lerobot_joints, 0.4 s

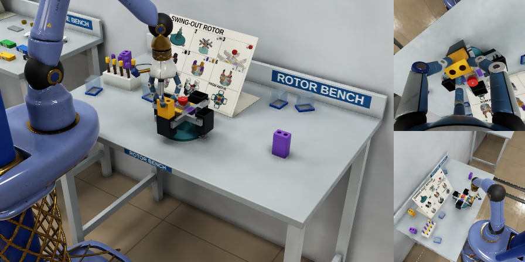R joints 7 15 -37 125 13 43 -82, 328 -228 160, 0 0 -100, 87 49 0, 35, tips 0 -24 146, 22 13 146, -23 13 146. Torso joints 594. Base. Camera -786 -1142 943, 69 49 -53, 57 -82 -1
{"j1.pos": 6.8, "j2.pos": 14.9, "j3.pos": -37.1, "j4.pos": 125.3, "j5.pos": 12.7, "j6.pos": 43.4, "j7.pos": -81.5, "grip.pos": 24, "thumb_x.pos": 0.0, "thumb_y.pos": -24.5, "thumb_z.pos": 146.1, "index_x.pos": 21.7, "index_y.pos": 13.0, "index_z.pos": 145.6, "middle_x.pos": -22.8, "middle_y.pos": 13.0, "middle_z.pos": 145.9, "t1.pos": 593.6, "forward.pos": 0.0, "left.pos": 0.0, "turn_left.pos": 0.0}

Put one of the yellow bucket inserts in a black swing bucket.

{"j1.pos": 9.3, "j2.pos": 19.8, "j3.pos": -34.9, "j4.pos": 127.1, "j5.pos": 18.1, "j6.pos": 37.7, "j7.pos": -86.2, "grip.pos": 14, "thumb_x.pos": 0.0, "thumb_y.pos": -14.8, "thumb_z.pos": 142.6, "index_x.pos": 10.0, "index_y.pos": 6.5, "index_z.pos": 140.8, "middle_x.pos": -10.6, "middle_y.pos": 4.4, "middle_z.pos": 140.0, "t1.pos": 593.6, "forward.pos": -0.2, "left.pos": 0.1, "turn_left.pos": 0.0}
